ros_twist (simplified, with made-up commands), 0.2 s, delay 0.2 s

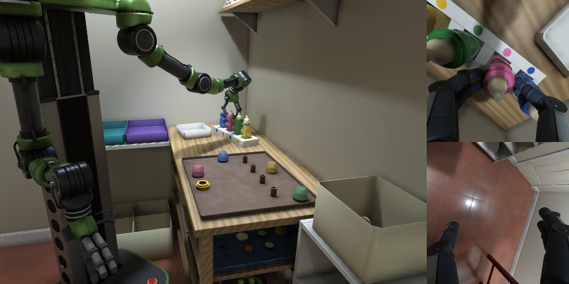R 471 -320 829, 66 -17 -73, 71 -18 68, 126, tips 0 -75 146, 12 74 147, -12 74 147. L 158 871 931, 0 0 -100, -100 -2 0, 49, tips 0 34 145, 12 -33 147, -12 -31 147. Base. Camera 994 -642 1350, -51 80 -32, 84 54 0

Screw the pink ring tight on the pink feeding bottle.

right_twist: {linear: {x: 0.000, y: 0.000, z: 0.000}, angular: {x: 0.00, y: 0.00, z: 0.00}}
right_gripper: {position: 0.126}
right_thumb: {thumb_x: 0.000, thumb_y: 0.000, thumb_z: 0.000}
right_index: {index_x: 0.000, index_y: 0.000, index_z: 0.000}
right_middle: {middle_x: 0.000, middle_y: 0.000, middle_z: 0.000}
left_twist: {linear: {x: -0.002, y: 0.000, z: 0.000}, angular: {x: 0.03, y: 0.02, z: -0.74}}
left_gripper: {position: 0.032}
left_thumb: {thumb_x: 0.000, thumb_y: 0.000, thumb_z: 0.000}
left_index: {index_x: 0.000, index_y: 0.009, index_z: 0.000}
left_middle: {middle_x: 0.000, middle_y: 0.006, middle_z: 0.000}
cmd_vel: {linear: {x: 0.000, y: 0.000}, angular: {z: 0.00}}
